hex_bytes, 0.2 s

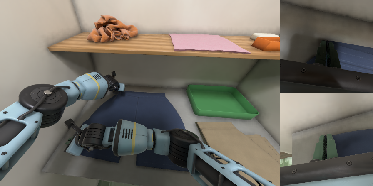R -325 480 193, -79 59 14, 17 0 99, 5. L -147 495 581, 9 78 62, 99 0 -14, 6. Base. Head -3 42. Camera 1324, 0 67 74, 100 0 0

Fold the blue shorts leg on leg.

82080978B800800800F0881981D7DF7EC8207EFEF7800800800800800
